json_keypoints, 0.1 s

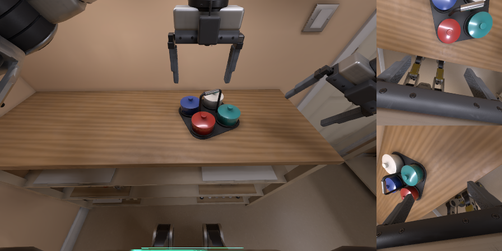R 378 -324 1061, 30 27 -91, -49 -78 -40, 110. L 402 -33 1136, 0 0 -100, 0 -100 0, 110. Base. Head 0 48. Camera 118 0 1279, 67 0 -74, 0 -100 0
{"right": {"points": [341.4, -356.5, 1170.6, 409.8, -273.3, 1086.7, 346.1, -374.3, 1035.3]}, "left": {"points": [401.6, -32.9, 1256.1, 401.7, -97.9, 1136.0, 401.6, 32.1, 1136.1]}, "base": [0.0, 0.0, 0.000], "head": [-0.002, 0.839]}

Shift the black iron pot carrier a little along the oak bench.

{"right": {"points": [351.7, -330.5, 1168.2, 423.1, -244.4, 1090.0, 361.0, -343.2, 1032.7]}, "left": {"points": [401.9, -32.8, 1256.5, 401.9, -97.8, 1136.5, 401.9, 32.2, 1136.5]}, "head": [-0.003, 0.839]}
